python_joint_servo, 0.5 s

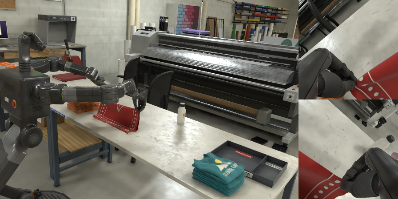R joints 103 59 -103 88 72 -53 38, 595 -355 147, 2 0 -100, 100 -1 2, 0, tips 14 39 126, 17 53 126, 4 51 127, -12 47 122, -28 49 109. L joints 102 13 -102 79 63 -68 75, 600 -7 149, 2 0 -100, -100 2 -2, 0, tips 15 -42 125, 23 -48 125, 5 -49 126, -13 -47 122, -28 -49 110. Torso joints 279. Base. Camera -671 -1490 778, 74 60 -31, 65 -76 6
right.servo_j([1.791, 1.026, -1.802, 1.540, 1.263, -0.924, 0.663])
right.gripper.move(0.000)
right.move_thumb(0.014, 0.039, 0.126)
right.move_index(0.017, 0.053, 0.126)
right.move_middle(0.004, 0.051, 0.127)
right.move_ring(-0.012, 0.047, 0.122)
right.move_little(-0.028, 0.049, 0.109)
left.servo_j([1.772, 0.220, -1.779, 1.386, 1.099, -1.181, 1.302])
left.gripper.move(0.000)
left.move_thumb(0.015, -0.042, 0.125)
left.move_index(0.023, -0.048, 0.125)
left.move_middle(0.005, -0.049, 0.126)
left.move_ring(-0.013, -0.047, 0.122)
left.move_little(-0.028, -0.049, 0.110)
torso.move(0.279)
base.move(0.000, 0.000, 0.000)

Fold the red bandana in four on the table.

right.servo_j([1.701, 0.920, -1.796, 1.357, 1.299, -0.848, 0.593])
right.move_thumb(0.018, 0.070, 0.112)
right.move_index(0.019, 0.037, 0.119)
right.move_middle(0.005, 0.041, 0.121)
right.move_ring(-0.012, 0.048, 0.121)
left.servo_j([1.687, 0.153, -1.783, 1.187, 1.099, -1.102, 1.197])
left.move_thumb(0.018, -0.069, 0.113)
left.move_index(0.019, -0.034, 0.118)
left.move_middle(0.005, -0.041, 0.121)
left.move_ring(-0.013, -0.048, 0.122)
